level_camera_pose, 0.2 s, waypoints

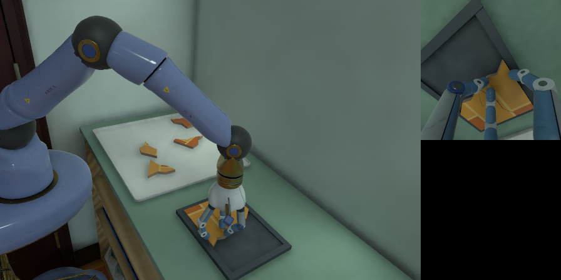R 76 584 568, 0 100 -1, -85 0 52, 31, tips 0 -13 145, 37 23 146, -13 7 145. Base. Camera 616, 4 50 86, 100 -8 0
R519646392500600499415500552031t500500500i500500500m500500500 B500500500

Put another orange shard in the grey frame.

R519646392500600499415500552045t500495498i510506500m496502499
